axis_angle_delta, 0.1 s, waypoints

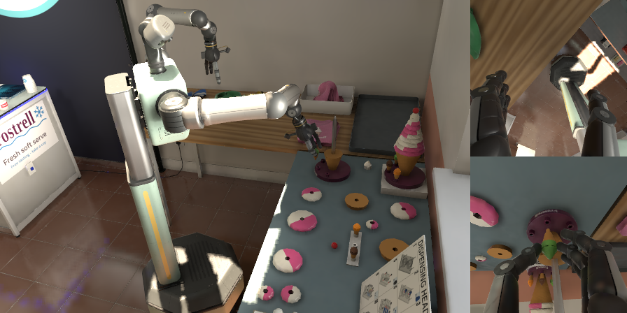R 661 -167 904, 37 -19 -91, 47 88 1, 22, tips 0 -19 146, 23 28 147, 0 20 147, -23 28 147. L 348 321 1157, 0 0 -100, 0 -100 0, 126, tips 0 76 145, 23 -74 147, 0 -74 147, -23 -74 147. Base. Camera -37 -1520 1902, 19 81 -55, 95 -29 -10

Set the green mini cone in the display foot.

right position: 5.2 3.4 -2.8; rotation: -0.01 0.02 -1.00 17.1; gripper: 0.8; thumb: 0.0 0.8 -0.3; index: 0.0 0.0 0.0; middle: 0.0 -1.3 -0.4; ring: 0.0 0.0 0.0
left position: 0.0 0.0 0.1; rotation: 0.47 -0.88 0.08 0.2
base: 0.0 0.0 0.0
